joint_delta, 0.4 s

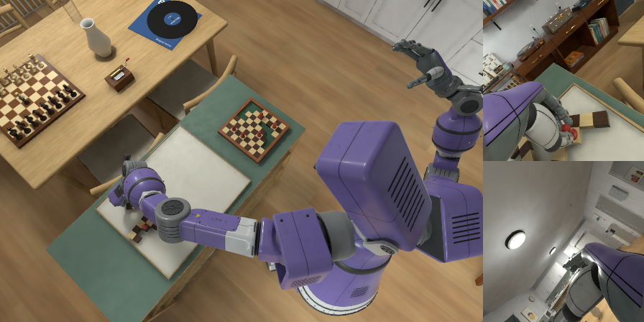R joints 39 42 17 120 -74 50 -120, 414 -200 546, 0 99 16, 97 -4 24, 96, tips 15 -12 123, 21 106 124, 4 106 125, -13 107 122. L joints 88 72 -113 50 71 -65 108, 319 723 55, 0 0 -100, 43 -90 0, 8, tips 15 -35 124, 24 -58 126, 6 -57 125, -10 -38 58. Torso joints 516. Base. Camera 5 338 1134, 34 -8 -94, -18 -98 2

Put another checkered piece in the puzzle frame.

L565547524563453432486492t501491498i499504498m500504499r500500500 B500500500
